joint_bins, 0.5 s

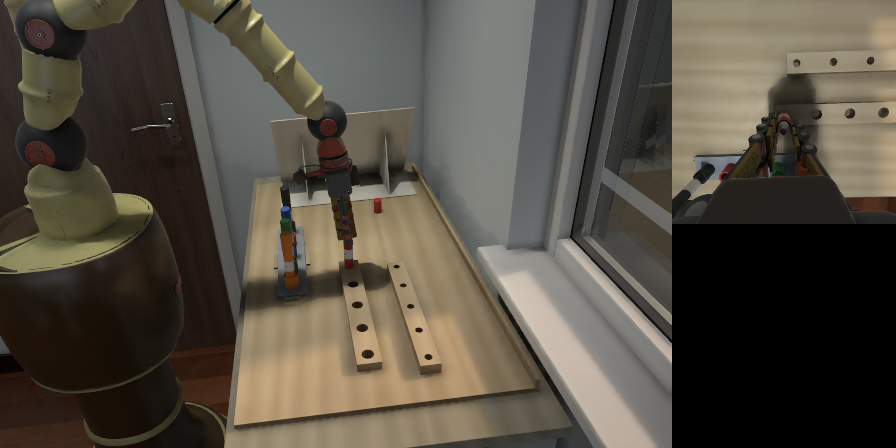R joints 1 18 37 89 1 31 -2, 616 -12 122, 9 0 -100, 0 -100 0, 20. Torso joints 274. Base. Camera 526 -1025 732, 6 87 -49, 99 -10 -7

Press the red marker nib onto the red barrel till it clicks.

128 127 128 128 128 129 128 20 128 128 128 128
